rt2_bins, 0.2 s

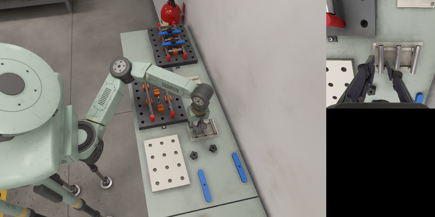R 712 45 63, -1 0 -100, 100 0 -1, 28. Base. Camera 462 -431 1006, 11 54 -84, 98 -20 0

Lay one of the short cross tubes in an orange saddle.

0 128 128 124 128 128 128 196 128 128 128
